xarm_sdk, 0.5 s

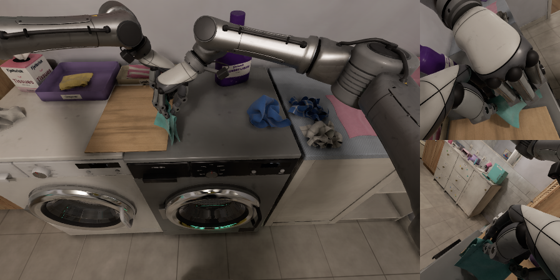R 594 119 146, -7 19 -98, -37 91 20, 0, tips 18 45 132, 25 61 135, 6 61 135, -11 56 131. L 667 150 148, -8 19 -98, -37 91 20, 0, tips 18 -45 132, 25 -62 135, 6 -60 134, -11 -57 131. Base. Head 0 49. Camera 135 1 549, 65 0 -76, 0 -100 0
right.set_servo_cartesian([593.7, 119.0, 146.1, 168.4, 0.4, -158.0])
right.set_gripper_position(0)
right.move_thumb(17.8, 45.1, 132.5)
right.move_index(25.1, 61.2, 135.1)
right.move_middle(6.1, 60.7, 135.1)
right.move_ring(-11.1, 56.2, 131.4)
left.set_servo_cartesian([667.0, 150.1, 147.7, 168.4, -0.1, -157.7])
left.set_gripper_position(0)
left.move_thumb(17.9, -45.4, 132.2)
left.move_index(25.2, -62.0, 135.1)
left.move_middle(6.2, -60.4, 134.3)
left.move_ring(-11.0, -56.9, 131.2)
base.move(0.0, 0.0, 0.0)
head.move(0.0, 48.8)

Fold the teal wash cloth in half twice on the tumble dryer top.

right.set_servo_cartesian([568.6, 95.3, 147.2, 168.2, -0.1, -142.8])
right.move_thumb(18.8, 59.1, 126.5)
right.move_index(23.1, 50.3, 131.0)
right.move_middle(6.0, 56.2, 133.2)
right.move_ring(-11.8, 56.3, 131.3)
left.set_servo_cartesian([630.4, 142.8, 148.7, 168.4, -0.2, -142.9])
left.move_thumb(18.9, -59.4, 127.2)
left.move_index(23.3, -51.6, 131.2)
left.move_middle(6.1, -56.0, 132.3)
